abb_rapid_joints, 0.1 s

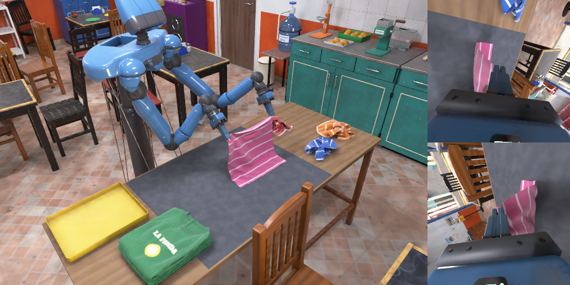R joints -24 18 128 -41 -107 -62, 549 -156 1060, 66 -39 -64, -56 32 -77, 2. L joints -1 44 89 16 -102 -111, 725 140 1065, 49 -28 -83, 71 -42 56, 2. Torso joints 631. Base. Camera 989 -1508 1981, -30 78 -56, 94 34 -3
T_ROB_R: MoveAbsJ [-24.3,17.7,128.5,-40.6,-106.7,-61.8], vmax, fine, tool0;
T_ROB_R: g_MoveTo 1.9;
T_ROB_L: MoveAbsJ [-1.4,44.1,89.0,16.0,-101.8,-111.1], vmax, fine, tool0;
T_ROB_L: g_MoveTo 1.8;
Set_torso [630.5];
Set_base [0.0,0.0,0.0];

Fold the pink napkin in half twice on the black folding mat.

T_ROB_R: MoveAbsJ [-26.9,14.1,130.1,-41.3,-107.1,-58.8], vmax, fine, tool0;
T_ROB_R: g_MoveTo 1.3;
T_ROB_L: MoveAbsJ [-0.2,39.8,93.4,16.4,-102.9,-112.0], vmax, fine, tool0;
T_ROB_L: g_MoveTo 0.8;
Set_base [-0.1,0.1,0.0];
